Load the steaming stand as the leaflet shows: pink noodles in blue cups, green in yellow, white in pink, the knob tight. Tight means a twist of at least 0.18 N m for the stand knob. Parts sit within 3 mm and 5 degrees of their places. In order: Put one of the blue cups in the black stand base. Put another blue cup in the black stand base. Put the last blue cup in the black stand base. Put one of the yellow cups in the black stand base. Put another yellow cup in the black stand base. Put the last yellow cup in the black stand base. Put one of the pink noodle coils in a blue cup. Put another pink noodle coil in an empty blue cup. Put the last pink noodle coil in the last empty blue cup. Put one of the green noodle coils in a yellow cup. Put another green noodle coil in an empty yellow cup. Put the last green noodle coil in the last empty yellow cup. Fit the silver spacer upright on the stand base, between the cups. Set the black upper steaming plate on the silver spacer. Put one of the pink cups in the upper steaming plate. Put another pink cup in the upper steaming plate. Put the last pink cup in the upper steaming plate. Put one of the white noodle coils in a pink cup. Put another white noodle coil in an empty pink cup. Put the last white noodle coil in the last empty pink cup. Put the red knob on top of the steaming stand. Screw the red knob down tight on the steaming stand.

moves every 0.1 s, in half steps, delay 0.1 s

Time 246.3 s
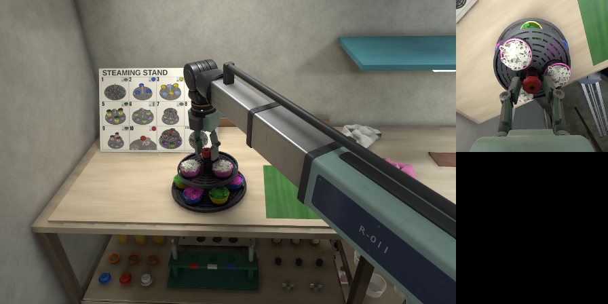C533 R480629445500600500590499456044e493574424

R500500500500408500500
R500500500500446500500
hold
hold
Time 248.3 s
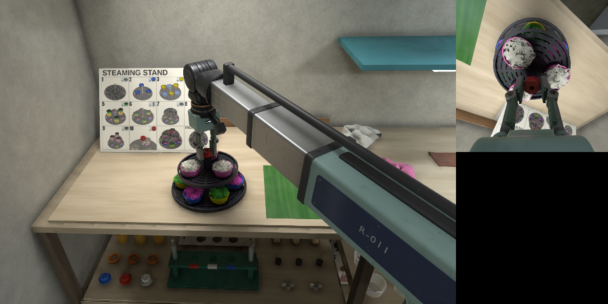C533 R480629446499600500409499458030e493574424

R500500500500652500500
R500500500500652500500
R500500500500654500500
R500500500500654500500
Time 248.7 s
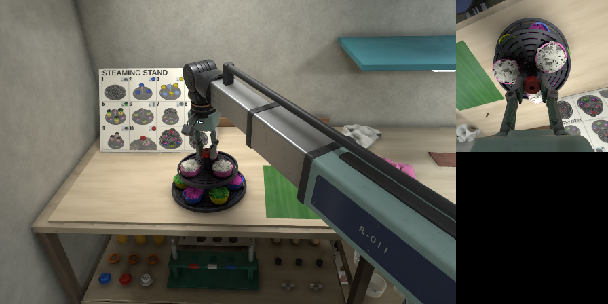C533 R480629446500600500410500543030e493574424

R500500500500654500500
R502500500500652500500
R502500500500652500500
R500500500500652500500
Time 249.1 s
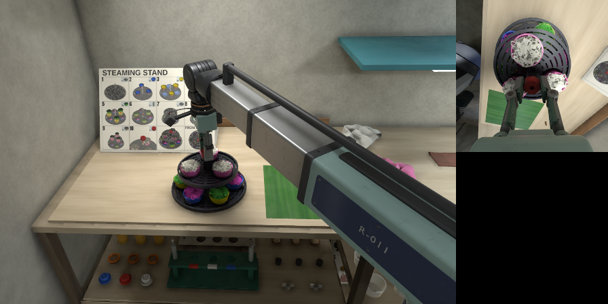C533 R480629446500600500477500597030e493574424

R500500500500644500500
R500500500500628500500
R500500500500592500500
R500500500500552500500
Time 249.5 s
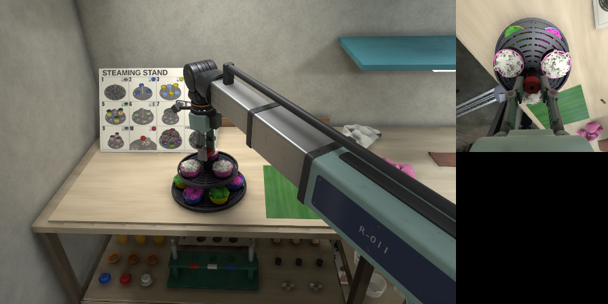C533 R480629446500600500555500584030e493574424

R500500500500522500500
hold
hold
hold
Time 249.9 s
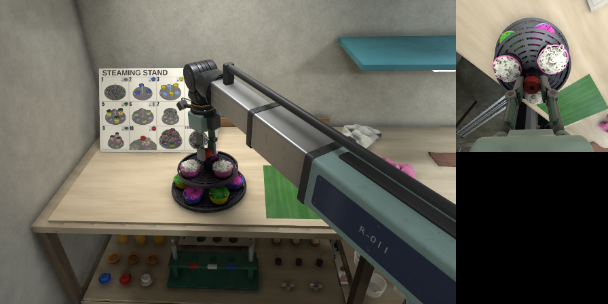C533 R480629446500600500567500574030e493574424

R500500500500500500514
hold
hold
hold
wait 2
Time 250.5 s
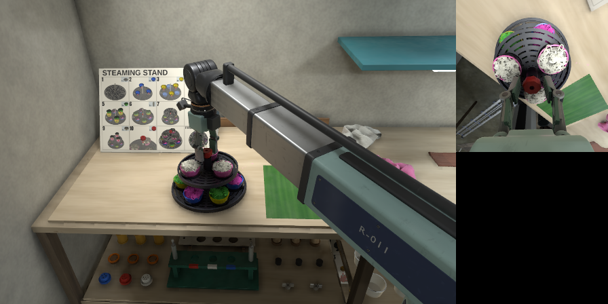C533 R480629446500600500567500574044e493574424

R500500500500492500500
R500500500500464500500
R500500500500432500500
R500500500500406500500
R500500500500396500500
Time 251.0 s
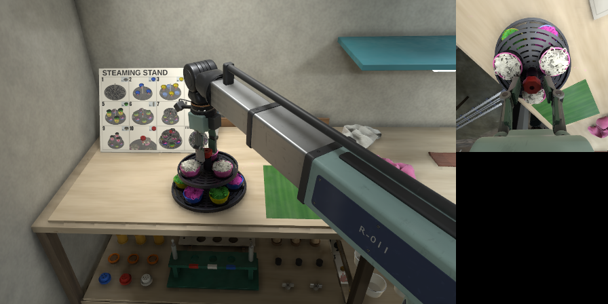C533 R480629446500600500554500584044e493574424

R500500500500394500500
R500500500500392500500
R500500500500392500500
R500500500500392500500
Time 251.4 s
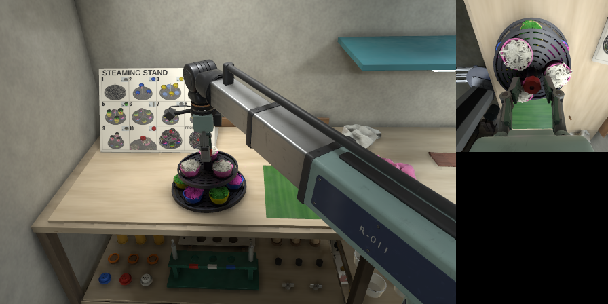C533 R480629446500600500495500600044e493574424

R500500500500392500500
R500500500500392500500
R500500500500392500500
R500500500500392500500
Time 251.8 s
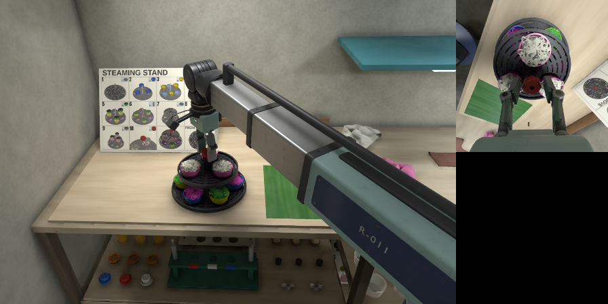C533 R480629446500600500437499578044e493574424

R500500500500392500500
R500500500500392500500
R500500500500392500500
R500500500500392500500
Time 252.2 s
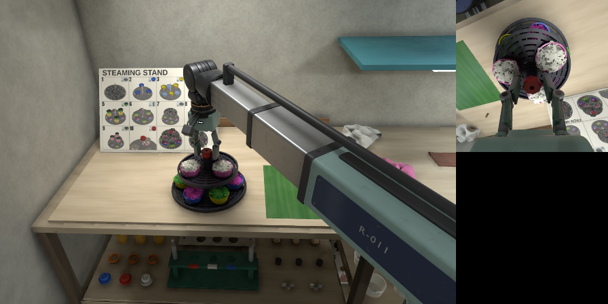C533 R480629446499600500403499525044e493574424

R500500500500392500500
R500500500500392500500
R500500500500392500500
R500500500500392500500
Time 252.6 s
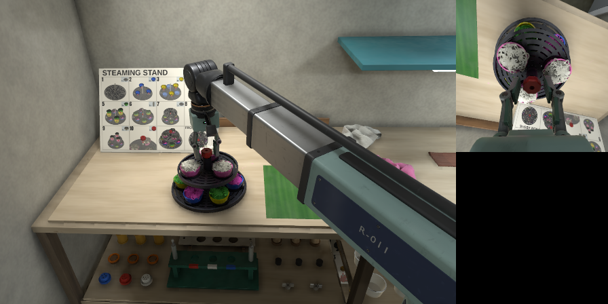C533 R480629446499600500407499463044e493574424

R500500500500392500500
R500500500500392500500
R500500500500392500500
R500500500500392500500
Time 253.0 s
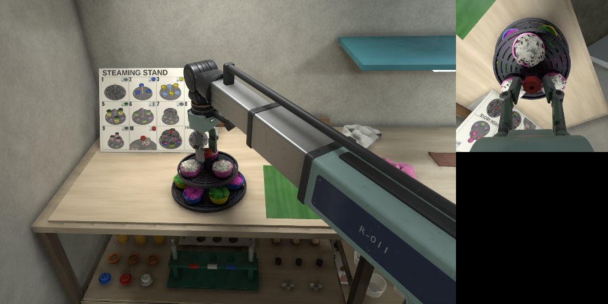C533 R480629445499600500447499415044e493574424

R500500500500392500500
R500500500500392500500
R500500500500392500500
R500500500500392500500
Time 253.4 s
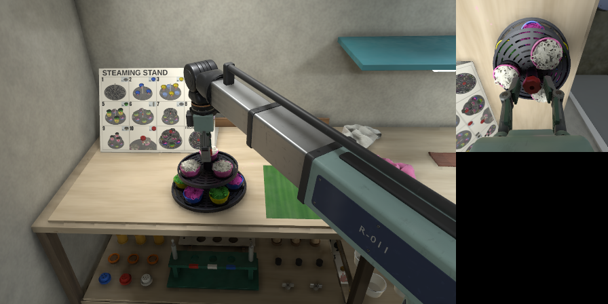C533 R480629445500600499507499400044e493574424

R500500500500394500500
R500500500500404500471
R500500500500434500500
hold
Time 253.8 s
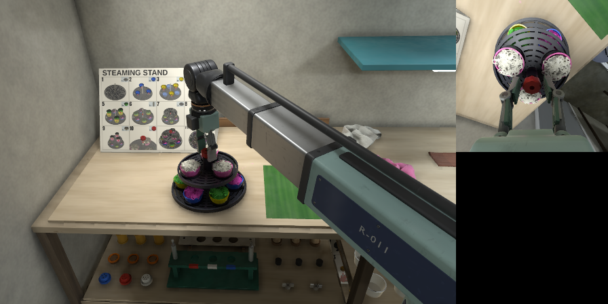C533 R480629445500600499563499423044e493574424

R500500500500488500500
hold
hold
hold
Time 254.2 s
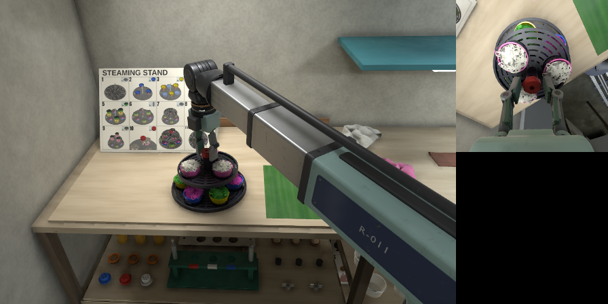C533 R480629445500600499574499433034e493574424

hold
R500502500
R500504500
R500506500
R500508500
hold
R500506500
R500506500500508500500
R500506500500536500500
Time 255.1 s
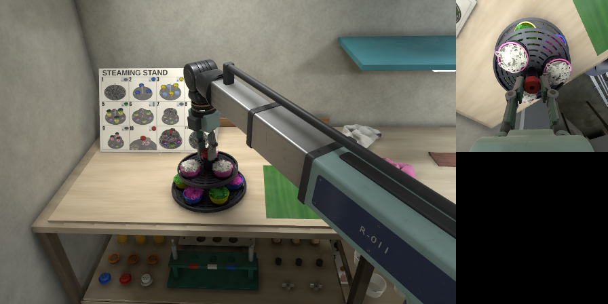C533 R480629445500600499574499433030e493574425

R500506500500568500500
R500506500500594500500
R500506500500606500500
R500506500500610498500
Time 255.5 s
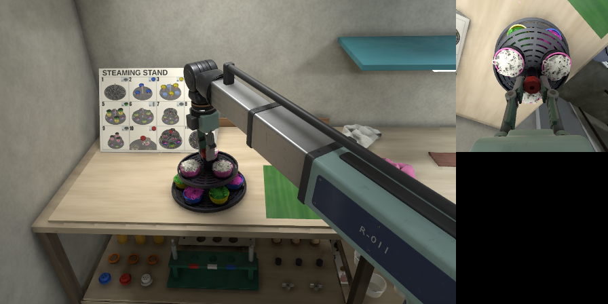C533 R480629445500600499551499414030e493574424

R500506500500610498500
R500506500500610498500
R500506500500610500500
R500506500500610500500
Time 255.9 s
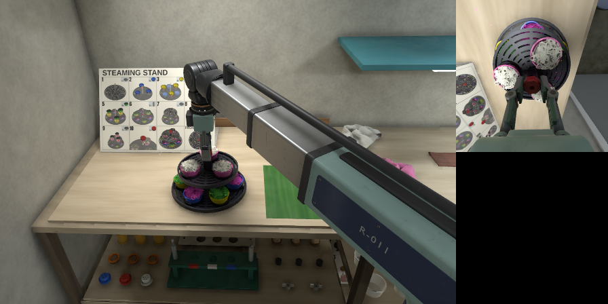C533 R480629445500600499490499401030e493574424

R500506500500610500500
R500506500500610500500
R500506500500610500500
R500506500500610500500
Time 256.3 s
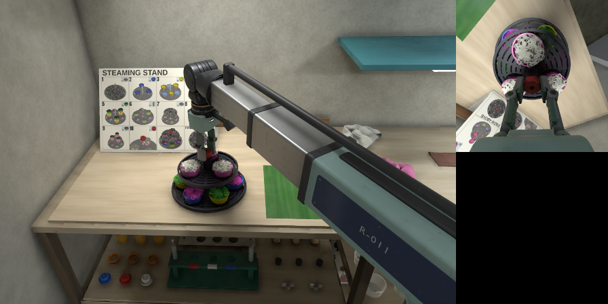C533 R480629445499600499433499426030e493574424

R500506500500610500500
R500506500500610500500
R500506500500610500500
R500506500500610500500
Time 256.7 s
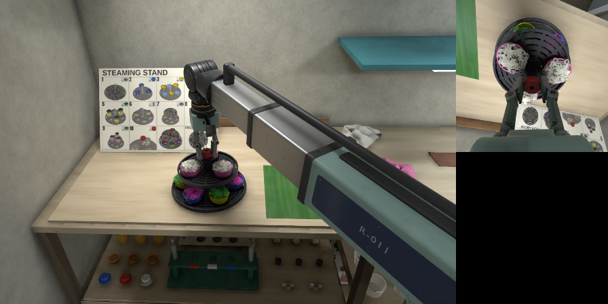C533 R480629446499600500402499480030e493574424

R500506500500610500500
R500506500500608500500
R500506500500600500500
R500506500500590500500
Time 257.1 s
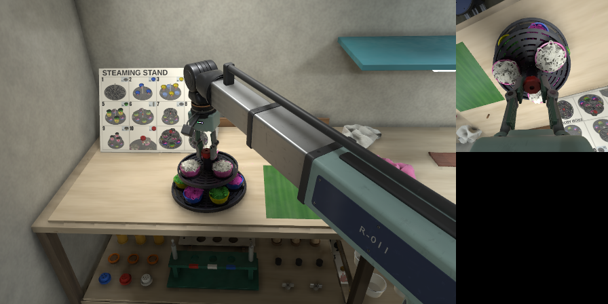C533 R480629446499600501409499542030e493574424

R500508500500578500500
R500506500500568500500
R500506500500556500500
R500506500500548500500
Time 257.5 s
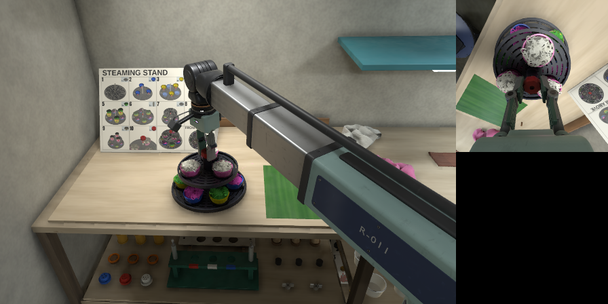C533 R480629446499600501438499579030e493574424

R500506500500534500500
R500506500498522500500
hold
hold
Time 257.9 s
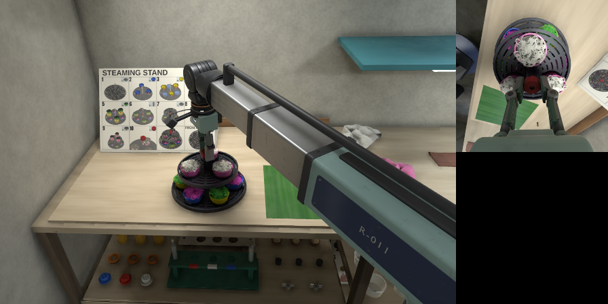C533 R480629446500600501456499590030e493574424

hold
R500500500500500500514
hold
hold
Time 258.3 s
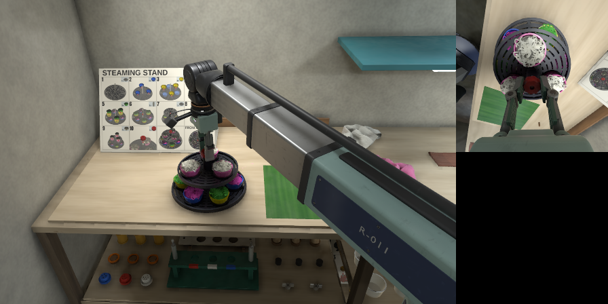C533 R480629446500600501457499590030e493574424

hold
hold
R500496500
R500488500500502500500
R500472500
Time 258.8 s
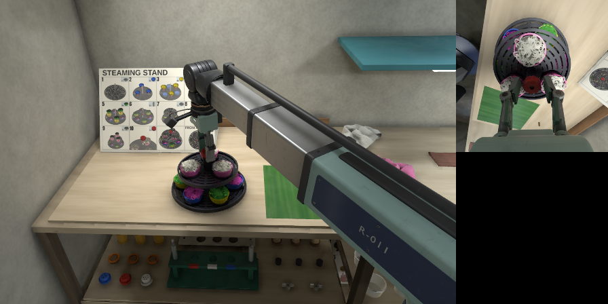C533 R480629446500600501457499590044e493574424

R502456498
R501440496
R505432493
R506426489
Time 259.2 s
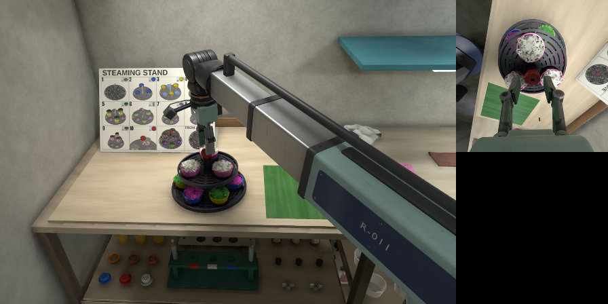C533 R480621445500600501458499591044e493569424

R509424482
R511428480
R511436478
R509450482
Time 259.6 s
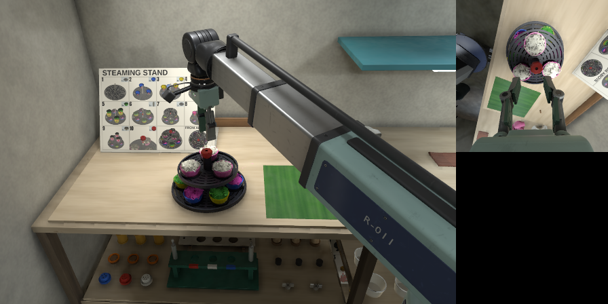C533 R482609443500600501458499591044e494558421

R508464487
R505480493
R503490495
hold
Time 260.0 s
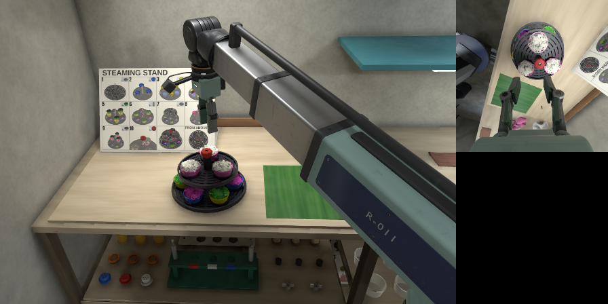C533 R483603440500600501458499591044e496552419

hold
hold
hold
hold
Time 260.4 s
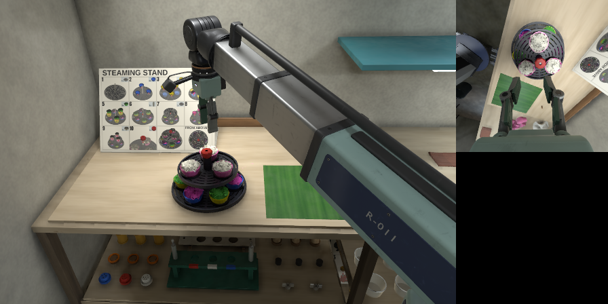C533 R483602440500600501458499591044e496551419

hold
hold
hold
hold
